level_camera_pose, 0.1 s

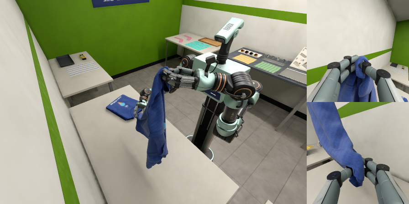R -110 747 678, -17 15 -97, -98 -1 17, 0, tips 0 -4 146, 12 7 147, -12 6 147. L 44 236 404, -98 -10 17, 17 0 99, 0, tips 0 7 147, 12 -6 148, -12 -6 148. Base. Camera 1895, 0 67 75, 100 0 0
R473687420483515403402499517000t500500500i500500500m500500500 L511559351402490517517500599000t500500500i500500500m500500500 B500500500

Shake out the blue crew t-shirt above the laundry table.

R478692415486517402401500514000t500532478i500474486m500475486 L507555358403489520520500598000t500467479i500526485m500526485
